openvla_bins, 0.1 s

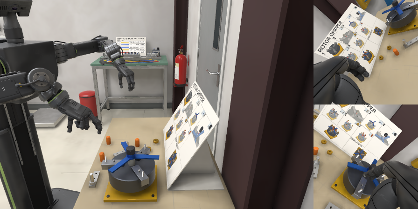R -239 84 706, 1 89 46, 100 0 -2, 81, tips 12 -10 103, 20 87 105, 5 90 105, -8 34 56, -18 33 50. L -158 -87 1095, 1 93 37, -77 -23 60, 55, tips 13 -5 104, 20 -73 106, 6 -73 105, -8 -34 56, -18 -33 50. Base. Camera 542, -1 -93 -38

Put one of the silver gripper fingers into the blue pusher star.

129 127 129 124 127 128 255 128 128 128 128 128 128 128 128 128 128 128 128 128 128 128 128 128 128 128 128 128 176 128 128 128 128 128 128 128 128 128 128 128 128 128 128 128 128 128 128
